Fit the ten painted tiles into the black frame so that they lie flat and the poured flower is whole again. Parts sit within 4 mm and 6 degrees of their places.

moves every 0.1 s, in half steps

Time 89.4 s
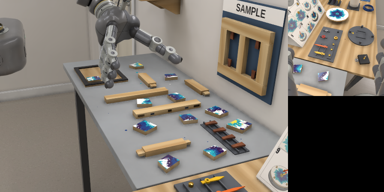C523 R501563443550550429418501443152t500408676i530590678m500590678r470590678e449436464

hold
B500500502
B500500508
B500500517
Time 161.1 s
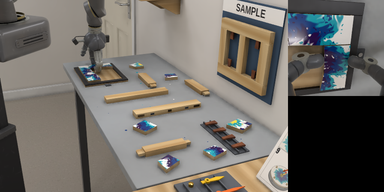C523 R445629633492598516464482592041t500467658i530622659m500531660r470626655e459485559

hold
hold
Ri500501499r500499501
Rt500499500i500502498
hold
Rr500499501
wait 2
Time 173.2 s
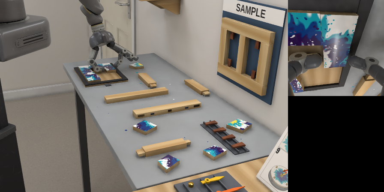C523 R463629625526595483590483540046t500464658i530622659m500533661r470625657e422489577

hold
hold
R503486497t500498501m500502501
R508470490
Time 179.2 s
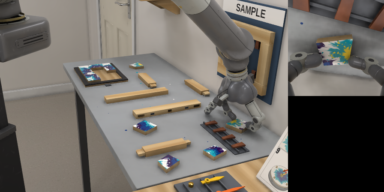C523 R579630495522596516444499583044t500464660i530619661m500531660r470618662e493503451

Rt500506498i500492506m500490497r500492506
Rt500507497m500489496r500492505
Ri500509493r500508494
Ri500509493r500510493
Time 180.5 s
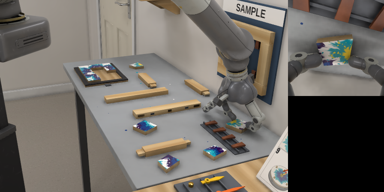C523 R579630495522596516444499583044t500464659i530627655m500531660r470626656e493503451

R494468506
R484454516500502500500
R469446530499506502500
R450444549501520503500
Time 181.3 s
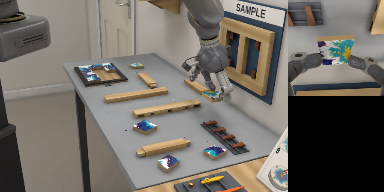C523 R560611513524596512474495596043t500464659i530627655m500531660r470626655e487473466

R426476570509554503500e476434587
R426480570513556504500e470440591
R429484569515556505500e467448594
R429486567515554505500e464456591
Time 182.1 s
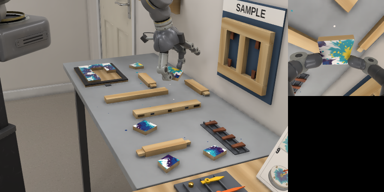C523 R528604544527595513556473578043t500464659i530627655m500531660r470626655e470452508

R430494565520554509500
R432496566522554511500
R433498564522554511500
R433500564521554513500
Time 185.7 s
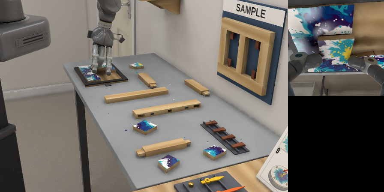C523 R448625620476597492528499404043t500464659i530627655m500531660r470626655e434482571

R500514500
R499512502
R499506504
R499502504
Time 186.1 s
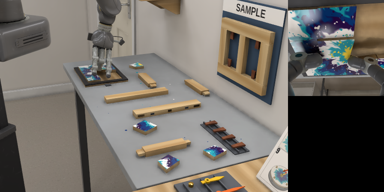C523 R448627621476597492527499404043t500464659i530627655m500531660r470626655e434484572

R499500502500502500500
hold
hold
Rt500505498m500491497
Rt500502499m500497499
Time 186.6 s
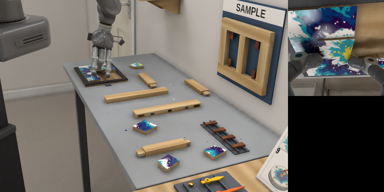C523 R448627621476597493526499404043t500464659i530627655m500531660r470626655e434484572

Rt500499501m500501500
Rt500498503m500502500
Rt500497504m500502500
Rt500499500m500504500
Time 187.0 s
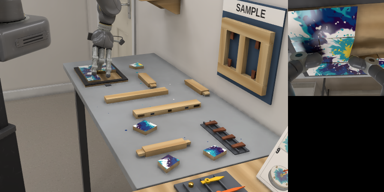C523 R448627621476597493527499404045t500464660i530627655m500532660r470626655e434484572

hold
hold
hold
hold
R502486494
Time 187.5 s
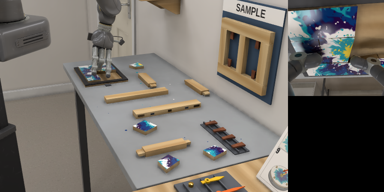C523 R448627621476597493527499404049t500463660i530627655m500535660r470626655e434484572

R506472487500498500500
R517460474505496497500i500499501m500500501r500499501
R527456456508492494500
R537460440516484489500
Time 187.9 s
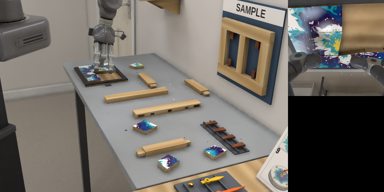C523 R450621617477597495529502404049t500463660i530626655m500535661r470626656e434474567

R543466428523476480500i500499501r500499501
R543470420523470476500
R542474417521466473500
R543480415520464471500
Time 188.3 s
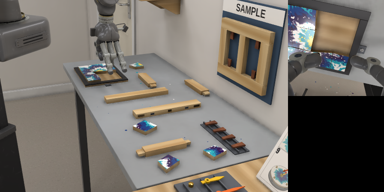C523 R460613600492599508549511413049t500463660i530625656m500535661r470625657e439457552

R544484411516462470500
R545488409509458472500
R545490408503456472500
R543492407499456472500
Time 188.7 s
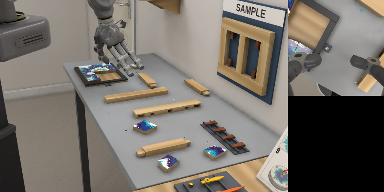C523 R472610578512597520578503438049t500463660i530625657m500535661r470625657e447449537

R542492404494456473500
R543494402489454477500
R541496402485454480500e506490477
R541498400482454484500e507494479
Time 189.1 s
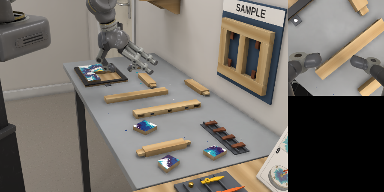C523 R482608556522595520594484471049t500463660i530625657m500535661r470625657e450446529

R540500399481454487500e513496475
R538502399480454491500e523498468
R535502400478454495500
R534504404481454500500
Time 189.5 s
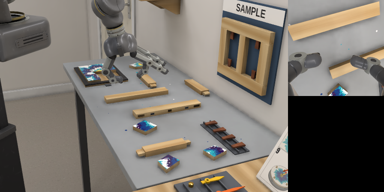C523 R490608534523596515596476510049t500463660i530625657m500535661r470625657e455445521

R530506409484458503500
R524506426490466505500
R517504449494476504500
R511504461497484503500
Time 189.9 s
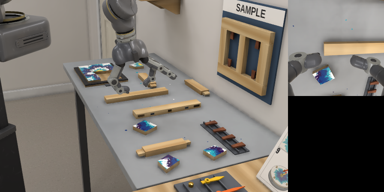C523 R496610517516598512590480538049t500463660i530625657m500535661r470625657e464445504

R509504467497484503500
R509504465497484503500
R510506463499484504500
R509506467501486504500
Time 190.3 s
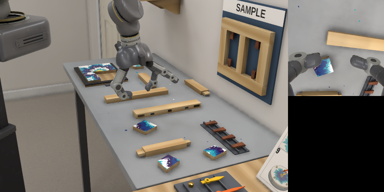C523 R498611510512598512585483550049t500463660i530625657m500535661r470625657e468447489

R510506470501488504500
R508506469503486503500
R508506471503486503500
R508506471503488503500
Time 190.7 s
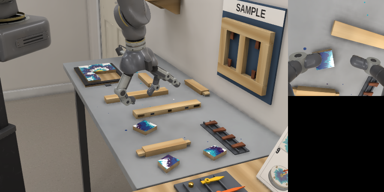C523 R500612503508599514579485559049t500463660i530625657m500535661r470625657e470451468

R508508471503488505500
R509510467503486505500e497528425
R511516453505482504500e494538416
R513524447507480504500e493548407
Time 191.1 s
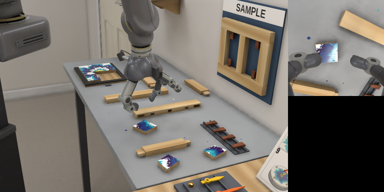C523 R502614495503598517572486568049t500463660i530625657m500535661r470625657e470458450

R507530458507486504500e500544437
R504530476e507530473
R502516494
hold
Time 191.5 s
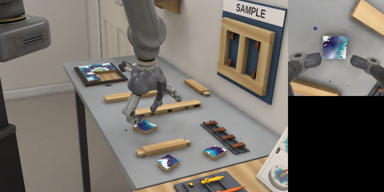C523 R503620489500598520568485572049t500463660i530625657m500535661r470625657e470465441

R501500498
hold
R502502501
R501510503
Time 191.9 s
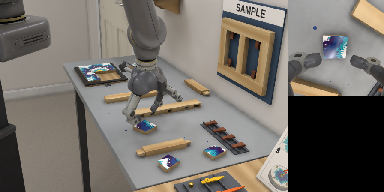C523 R503620488500598520568485572049t500463660i530625657m500535661r470625657e471465441

R503520505
R502524507
R502524507
R501524504
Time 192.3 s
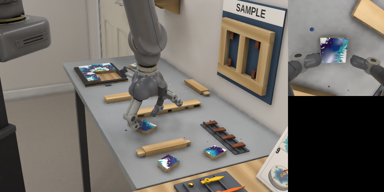C523 R504625490500598520568485572049t500463660i530625657m500535661r470625657e475469444

R497526501
R499526502
R498520499
R497510501
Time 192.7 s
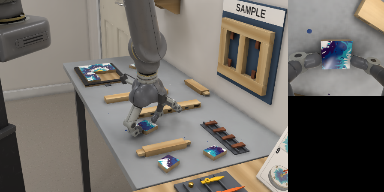C523 R504631490500598520568485572049t500463660i530625657m500535661r470625657e479472446

hold
hold
Rt500505498
hold
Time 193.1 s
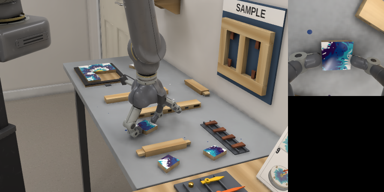C523 R504631490500598520568485572048t500464659i530625657m500535661r470625657e479472447

hold
Rt500500499i500499501m500494498r500499501
Ri500497503m500493498r500496504
Rt500502499i500496504m500490497r500494505
